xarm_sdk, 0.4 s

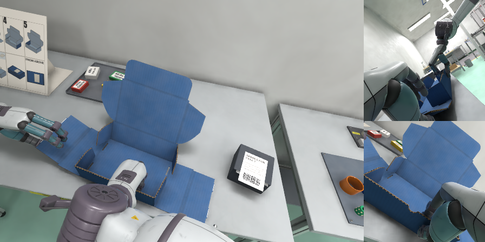R 608 -42 49, 6 1 -100, 98 18 6, 0, tips 21 46 153, 30 63 155, 5 63 154. L 595 232 82, 23 -57 -79, -29 73 -62, 45, tips 22 -25 153, 30 -90 155, 6 -91 154. Base. Camera 454 -207 599, 63 23 -74, 46 -88 13
right.set_servo_cartesian([608.1, -42.0, 49.5, 176.4, 0.1, 100.6])
right.set_gripper_position(0)
right.move_thumb(20.9, 46.3, 152.5)
right.move_index(30.1, 62.8, 154.8)
right.move_middle(5.1, 63.3, 154.4)
left.set_servo_cartesian([595.0, 232.4, 81.6, -141.8, 0.2, -158.4])
left.set_gripper_position(320)
left.move_thumb(21.8, -25.2, 153.3)
left.move_index(29.8, -90.2, 154.7)
left.move_middle(6.0, -90.5, 154.1)
base.move(0.0, 0.0, 0.0)

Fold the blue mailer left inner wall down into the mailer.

right.set_servo_cartesian([606.5, -40.8, 39.3, 174.2, -0.2, 100.6])
right.move_thumb(24.0, 81.4, 136.5)
right.move_index(28.1, 37.4, 142.1)
right.move_middle(6.7, 51.6, 148.1)
left.set_servo_cartesian([609.6, 207.5, 113.0, -142.8, 0.4, -159.4])
left.set_gripper_position(310)
left.move_thumb(22.1, -26.5, 153.3)
left.move_index(29.8, -90.4, 154.7)
left.move_middle(6.0, -90.6, 154.1)
